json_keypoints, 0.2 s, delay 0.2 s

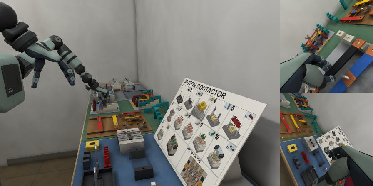R 369 -294 304, -1 0 -100, 95 30 -1, 81, tips 13 -10 103, 18 89 104, 3 90 105, -11 90 102. L 494 417 37, 5 -1 -100, -100 -2 -4, 14, tips 13 -25 104, 21 -52 105, 6 -52 105, -9 -36 47. Base. Camera 528 -876 394, 16 96 -23, 98 -17 -4
{"right": {"points": [370.2, -293.8, 423.7, 321.4, -308.7, 304.0, 417.3, -278.6, 303.4], "thumb": [12.5, -10.4, 103.3], "index": [17.8, 89.0, 104.3], "middle": [3.3, 89.6, 105.3], "ring": [-10.6, 89.9, 102.2]}, "left": {"points": [488.8, 418.3, 157.3, 477.0, 416.2, 36.6, 511.4, 417.0, 38.2], "thumb": [12.7, -24.9, 104.1], "index": [21.2, -51.9, 105.3], "middle": [5.9, -52.0, 105.1], "ring": [-9.1, -36.0, 46.9]}, "base": [0.0, 0.0, 0.000]}

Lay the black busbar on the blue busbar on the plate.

{"right": {"points": [369.0, -294.2, 424.1, 320.5, -309.0, 304.3, 416.4, -278.8, 303.9]}, "left": {"points": [487.4, 417.5, 163.6, 482.9, 415.6, 43.3, 502.9, 416.1, 44.2], "thumb": [14.7, -47.4, 95.6], "index": [19.2, -42.1, 102.0], "middle": [4.7, -40.1, 100.2], "ring": [-9.1, -36.0, 46.8]}, "base": [0.1, 0.0, 0.000]}
